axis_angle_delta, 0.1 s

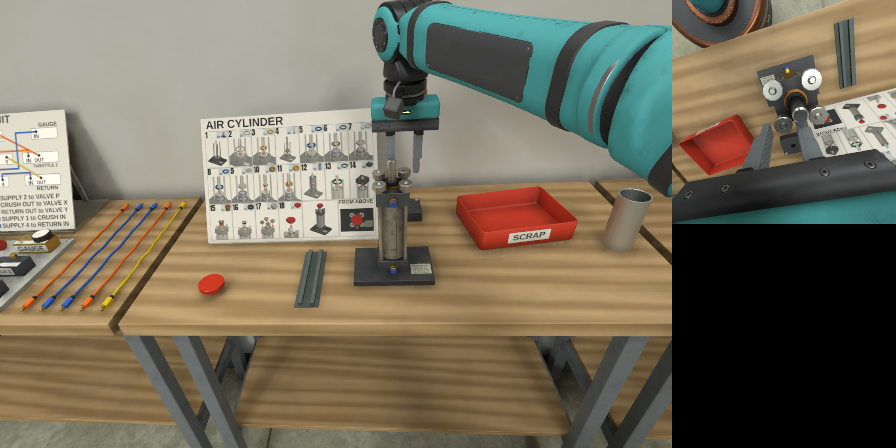R 601 109 226, 0 0 -100, 29 96 0, 32. Base. Camera -18 317 539, 83 -10 -56, -17 -98 -9

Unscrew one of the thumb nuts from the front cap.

position: -0.2 -0.3 0.0; rotation: 0.00 0.00 -1.00 36.2; gripper: 3.7
base: 0.0 0.0 0.0
